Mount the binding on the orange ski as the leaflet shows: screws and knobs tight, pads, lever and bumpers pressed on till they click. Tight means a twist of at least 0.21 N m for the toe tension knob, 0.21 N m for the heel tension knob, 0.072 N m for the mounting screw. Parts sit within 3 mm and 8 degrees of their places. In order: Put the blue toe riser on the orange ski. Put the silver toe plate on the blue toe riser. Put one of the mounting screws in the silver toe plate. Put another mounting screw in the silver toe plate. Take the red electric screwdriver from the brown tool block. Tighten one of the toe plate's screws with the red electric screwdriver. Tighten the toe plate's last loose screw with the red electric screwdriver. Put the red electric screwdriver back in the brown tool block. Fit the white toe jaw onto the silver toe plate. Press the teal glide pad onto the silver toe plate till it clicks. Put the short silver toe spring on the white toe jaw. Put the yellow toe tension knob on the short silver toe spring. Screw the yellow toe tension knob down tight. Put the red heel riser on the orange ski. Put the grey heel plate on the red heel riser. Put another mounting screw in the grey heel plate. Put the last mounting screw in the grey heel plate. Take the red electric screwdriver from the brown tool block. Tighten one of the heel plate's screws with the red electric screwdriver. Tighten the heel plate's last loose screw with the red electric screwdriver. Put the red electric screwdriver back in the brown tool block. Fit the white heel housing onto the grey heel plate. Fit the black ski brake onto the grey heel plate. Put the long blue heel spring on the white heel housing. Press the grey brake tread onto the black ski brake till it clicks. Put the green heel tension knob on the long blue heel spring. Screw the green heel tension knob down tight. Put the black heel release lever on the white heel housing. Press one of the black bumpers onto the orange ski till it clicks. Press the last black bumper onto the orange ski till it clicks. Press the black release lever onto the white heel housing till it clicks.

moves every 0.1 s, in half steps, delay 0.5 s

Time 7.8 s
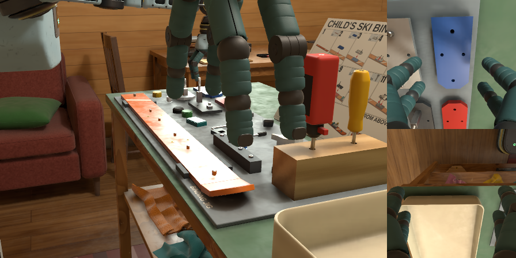C518 R507518327500600500466500594112t519434631i519566631m481566631r481434631e500470409 L513561588500600500595501532073t519545631i519456631m481456631r481544631e436500584

hold
L499504502
L499504504
hold
hold
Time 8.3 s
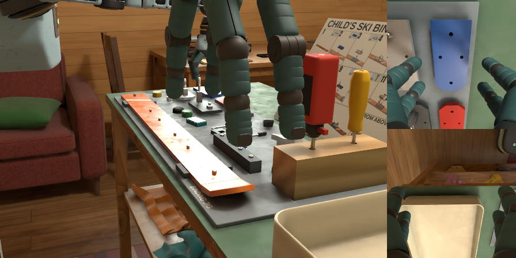C518 R507518327500600500466500594112t519434631i519566631m481566631r481434631e500470409 L514561589500600501594500533073t519545631i519456631m481456631r481544631e436500583

hold
L499518502
L498534501
L498550501498498499500
L498556501
L499552502
L499542502
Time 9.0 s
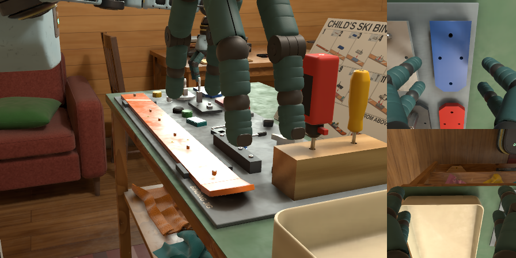C518 R507518327500600500466500594112t519434631i519566631m481566631r481434631e500470409 L514562589500600501594500533073t519545631i519456631m481456631r481544631e436500583

L499530502
hold
hold
Lt500494500i500506500m500506500r500493500
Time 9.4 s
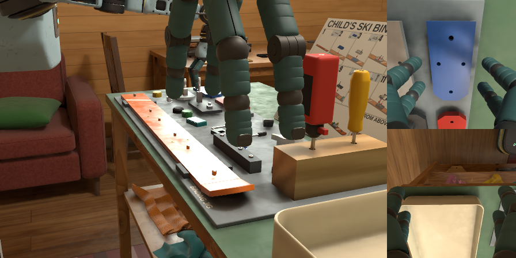C518 R507518327500600500466500594112t519434631i519566631m481566631r481434631e500470409 L514569589500600500594500534073t519545631i519456631m481456631r481544631e437504582

Lt500488500i500512500m500512500r500488500
Li500512500m500512500
Lt500497500i500506500m500506500r500494500
Lt500488498i500521496m500521496r500478496
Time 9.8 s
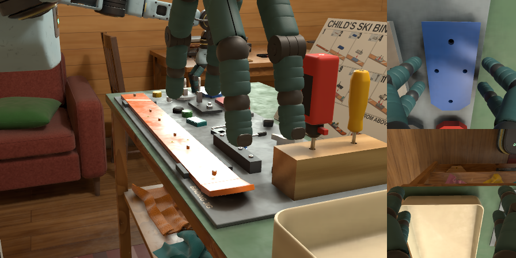C518 R507518327500600500466500594112t519434631i519566631m481566631r481434631e500470409 L514573589500600500594500534073t519545631i519456631m481456631r481544631e437505582

Lt500475493i500539487m500539487r500460487
Lt500467489i500549479m500549479r500451478
Lt500469490i500547480m500547480r500453479
Lt500473492i500544482m500544482r500457482
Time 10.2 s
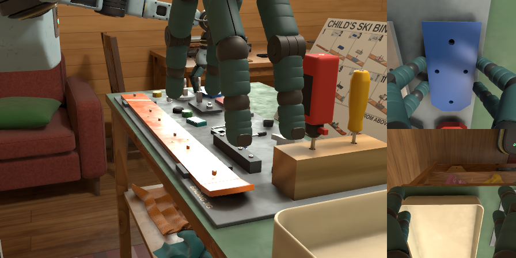C518 R507518327500600500466500594112t519434631i519566631m481566631r481434631e500470409 L513573589500600500594500534056t519536631i519464631m481464631r481536631e437505582

Lt500475493i500540485m500541485r500460485
Lt500477494i500538487m500538487r500463487
Lt500479495i500536488m500536488r500464488
Li500535489m500535489r500466489
Lt500480495
Li500534489
Lm500534489
hold
L499500502
L499486502
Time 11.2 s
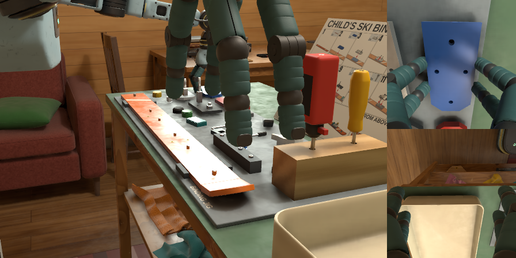C518 R507518327500600500466500594112t519434631i519566631m481566631r481434631e500470409 L514573589500600500594500534053t519534630i519465631m481465631r481534631e437505582

L499466502
L498432499
L498402493
L497384470
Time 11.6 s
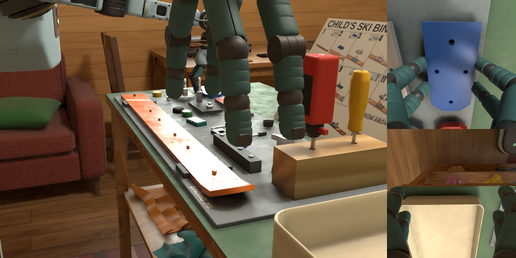C518 R507518327500600500466500594112t519434631i519566631m481566631r481434631e500470409 L514573589500600500594500534053t519534630i519465631m481465631r481534631e437505582

L493386439
L491412399
L486444366
L485472343
